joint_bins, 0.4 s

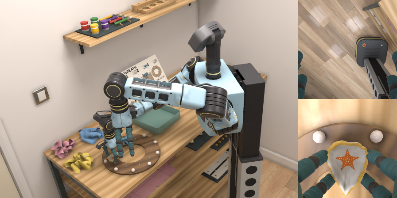R joints 50 6 -45 55 36 -93 82, 566 -106 67, -1 -1 -100, 62 -79 0, 46, tips 19 -31 131, 19 32 131, -19 25 130, -19 -24 130. L joints -17 141 28 77 -43 102 -78, 452 358 524, 0 0 -100, 0 -100 0, 112, tips 19 66 131, 19 -66 131, -19 -66 131, -19 66 131. Torso joints 772. Base. Camera 377 1269 1242, -2 -85 -53, -99 9 -10

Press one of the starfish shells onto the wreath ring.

128 128 128 127 128 130 127 72 128 128 128 128 128 128 128 128 128 128 128 128 128 128 128 128 128 128 128 255 128 128 128 128 128 128 128 128 128 128 128 128 128 128 128 128
